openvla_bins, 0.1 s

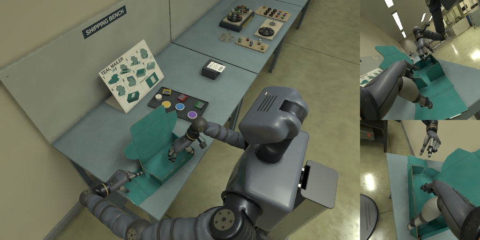R 13 194 1220, 9 70 71, -96 25 -12, 96, tips 15 -12 123, 21 104 125, 4 106 126, -13 107 122, -27 102 104. L -220 297 1139, 48 25 84, -57 82 8, 67, tips 15 9 124, 16 -102 125, 6 -43 74, -10 -40 66, -22 -39 60. Base. Camera 1152, -1 -63 -77

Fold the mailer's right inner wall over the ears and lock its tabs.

130 135 133 128 128 128 255 128 128 128 128 128 128 128 128 128 128 128 128 128 128 128 128 128 128 128 128 128 177 128 128 128 128 128 128 128 128 128 128 128 128 128 128 128 128 128 128
